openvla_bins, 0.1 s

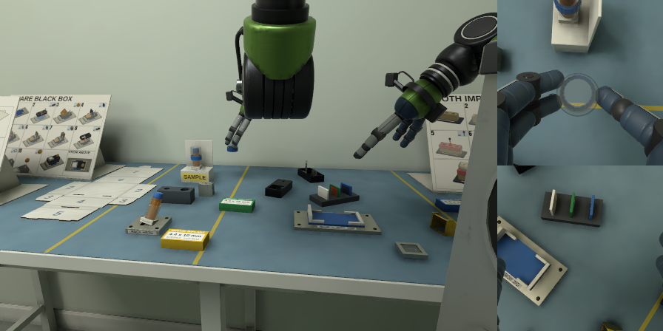R 287 -44 620, -25 66 71, 83 -24 51, 126, tips 0 -75 146, 12 74 147, -12 74 147. L -46 -76 889, -47 82 31, 18 -25 95, 26, tips 0 21 145, 12 -22 147, -12 -23 146. Camera 279, 0 -97 -25

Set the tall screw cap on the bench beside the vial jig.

128 128 128 128 128 128 255 128 128 128 128 128 128 128 128 128 121 132 111 128 123 127 24 128 128 128 128 128 128 128 128 128
